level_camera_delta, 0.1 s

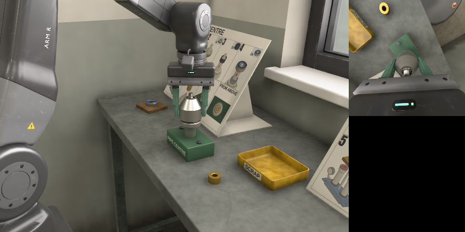R 40 315 774, 0 100 0, -100 0 5, 58. Base. Camera 425, 0 39 92, 100 0 0

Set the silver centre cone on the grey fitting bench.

R501495500500500500490 B500500500
